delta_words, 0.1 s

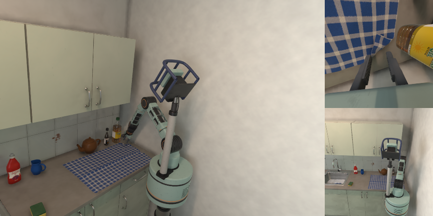R -241 1024 1852, -28 93 25, -82 -36 43, 33. Camera 1982, 4 31 95, 99 -14 0

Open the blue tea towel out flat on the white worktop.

R left 14 down 2 away 2 cw 11 tipleft 4
